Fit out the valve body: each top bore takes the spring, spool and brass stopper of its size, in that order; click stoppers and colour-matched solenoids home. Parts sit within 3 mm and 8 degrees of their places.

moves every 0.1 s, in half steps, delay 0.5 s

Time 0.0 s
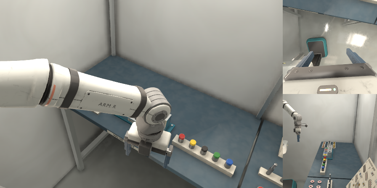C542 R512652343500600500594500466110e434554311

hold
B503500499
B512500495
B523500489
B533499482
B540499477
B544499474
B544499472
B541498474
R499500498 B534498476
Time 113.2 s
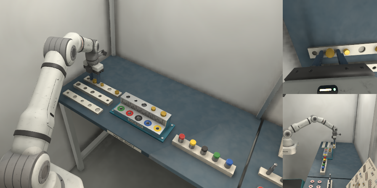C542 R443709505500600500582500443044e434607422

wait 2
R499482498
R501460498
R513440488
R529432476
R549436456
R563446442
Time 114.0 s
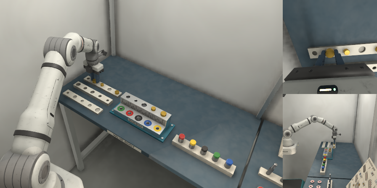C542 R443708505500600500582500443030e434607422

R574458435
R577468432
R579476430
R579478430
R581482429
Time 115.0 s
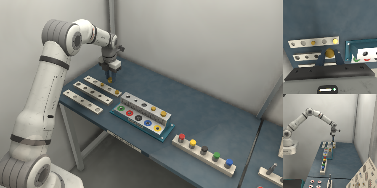C542 R471686480500600501582500443030e445583403

R581500429
R579502430
R571506438
R559510447
R542514462
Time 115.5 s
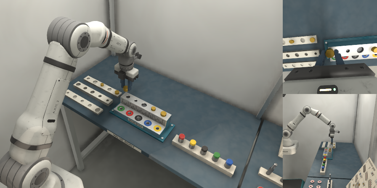C542 R493684461500600500582501443030e454576392

R527514476
R512508491
R503502497
hold
hold
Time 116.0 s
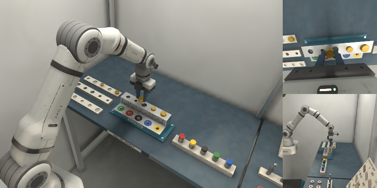C542 R511686445500600500582501443030e463574384

hold
R500502500
R502506499
R501508498
R501508498
R500508500
R500508500
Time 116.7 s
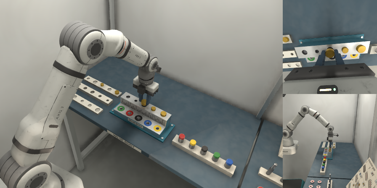C542 R514688443500600500582500443030e465575384

hold
hold
hold
R500514500
R500524500
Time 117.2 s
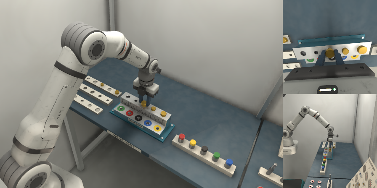C542 R514690443500600500582500443030e466576384

R500526500
R500524500
R499510498
R499496498
R499494498
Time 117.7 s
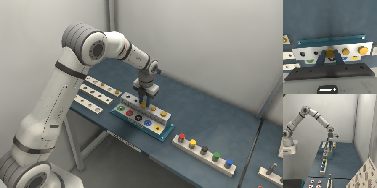C542 R514691443500600501582500443030e466576385

hold
hold
hold
R500498500500500500510
R500498500500500500509
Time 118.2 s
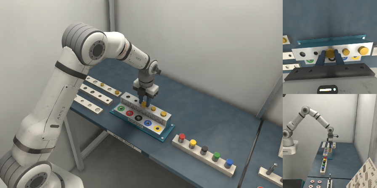C542 R514691443500600500582500443030e466576385

hold
hold
R499500498
hold
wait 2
R500480500
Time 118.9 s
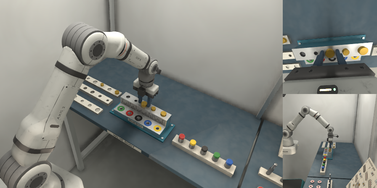C542 R514691443500600500582500443039e466576385

R495462503
R475460521
R451470544500500500492
R434482563
R423490570
R419496571
R419502571
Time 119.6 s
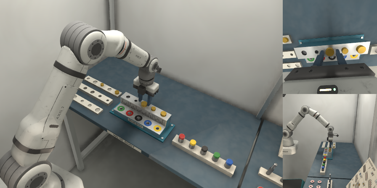C542 R514687443500600500582500443039e465575383

R421506570
R422508572
R422512572
R421516570
R423522570
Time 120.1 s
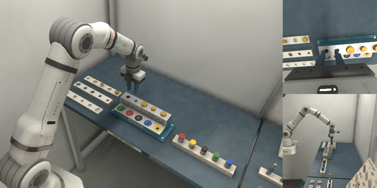C542 R497682458500600500582500443031e457575389

R425528569
R426538567
R429546562
R443552550
R460554537
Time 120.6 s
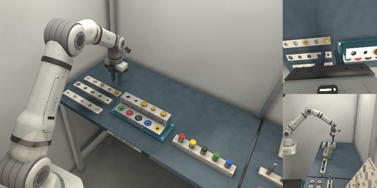C542 R476685477500600500582500443031e448581401

R478548520
R490536509
R499518502
hold
hold
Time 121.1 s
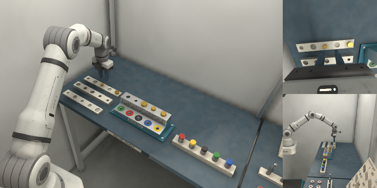C542 R457696494500600500582500443031e440594413

hold
hold
R499510498
R499520498
R499524498
